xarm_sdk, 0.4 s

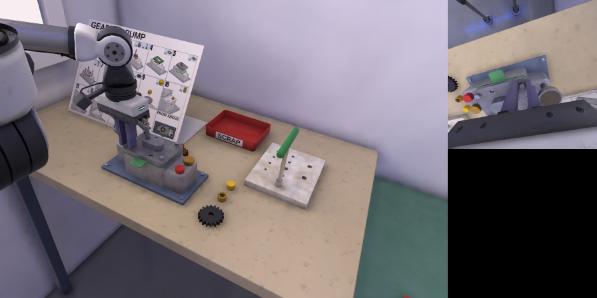R 560 118 98, 0 0 -100, 5 100 0, 17. Base. Camera 124 -336 517, 74 34 -58, 46 -88 7
arm.set_servo_cartesian([559.6, 117.9, 98.2, -179.8, 0.1, 177.3])
arm.set_gripper_position(131)
base.move(0.0, 0.0, 0.0)

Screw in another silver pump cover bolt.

arm.set_servo_cartesian([559.7, 117.7, 98.2, -179.8, 0.1, 219.3])
